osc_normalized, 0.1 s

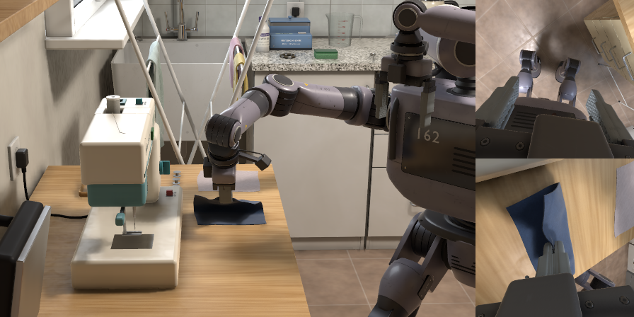R 520 -339 61, -36 -30 -88, -67 -57 47, 2. L 341 -3 278, 0 0 -100, 0 -100 0, 94. Camera 1745 822 710, -70 -64 -31, -68 74 1

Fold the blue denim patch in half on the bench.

[0.034, 0.032, -0.039, -0.018, 0.017, -0.004, 1.00, 0.000, 0.000, 0.000, 0.000, 0.000, 0.000, -1.00]
